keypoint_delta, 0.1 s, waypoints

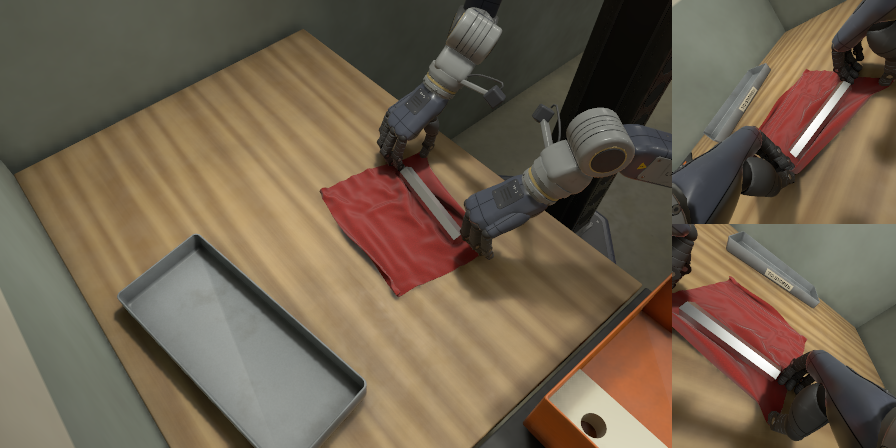R 105 739 676, 0 100 0, -88 0 -48, 38, tips 15 18 124, 21 71 126, 4 72 126, -13 72 121, -27 74 110. L 201 717 483, 1 100 0, 99 -1 12, 0, tips 16 -40 125, 22 -52 126, 5 -50 126, -13 -47 122, -28 -48 110. Base. Camera 1574, -4 81 58, 100 5 0

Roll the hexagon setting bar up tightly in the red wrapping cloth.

R502503500494500499502500503t500503499i499497499m500498499r500494500l500493500 L500500500t503464481i496522490m500510495r500500500l500500500 B500500500
